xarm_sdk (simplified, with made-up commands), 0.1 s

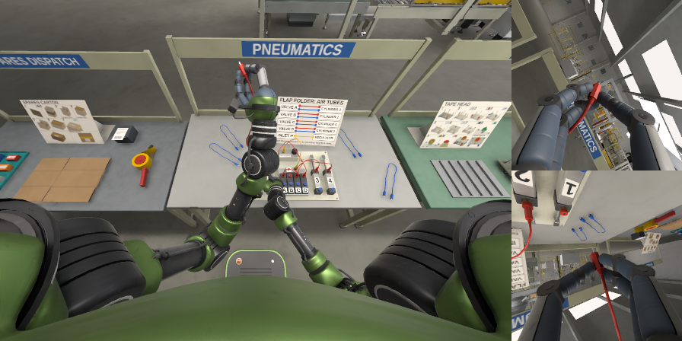R 497 -1 207, 70 55 -45, -58 81 9, 4, tips 0 -10 144, 12 12 146, -12 10 146. L 534 36 685, 92 33 21, -2 -51 86, 0, tips 0 8 143, 12 -14 147, -12 -3 144. Base. Head 0 60. Camera 99 14 937, 50 -1 -87, 0 -100 1
right.set_servo_cartesian([496.6, -1.3, 206.6, 169.1, 62.8, -154.0])
right.set_gripper_position(26)
right.move_thumb(0.0, -10.4, 143.9)
right.move_index(11.5, 11.6, 146.5)
right.move_middle(-11.5, 9.7, 145.6)
left.set_servo_cartesian([533.9, 36.5, 684.7, 76.2, -27.4, 116.2])
left.set_gripper_position(0)
left.move_thumb(0.0, 8.0, 143.3)
left.move_index(11.5, -13.9, 147.3)
left.move_middle(-11.5, -2.8, 144.1)
base.move(0.0, 0.0, 0.0)
head.move(0.1, 59.9)

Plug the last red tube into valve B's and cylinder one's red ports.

right.set_servo_cartesian([496.3, -8.8, 206.4, 168.5, 62.9, -154.5])
right.set_gripper_position(0)
right.move_thumb(0.0, -0.3, 139.8)
right.move_index(11.5, 2.3, 143.1)
right.move_middle(-11.5, 1.8, 142.6)
left.set_servo_cartesian([533.8, 25.5, 685.1, 76.0, -27.7, 116.3])
left.move_thumb(0.0, -4.3, 137.6)
left.move_index(11.5, 1.8, 140.9)
left.move_middle(-11.5, 4.0, 140.7)
base.move(0.0, -41.0, 0.1)
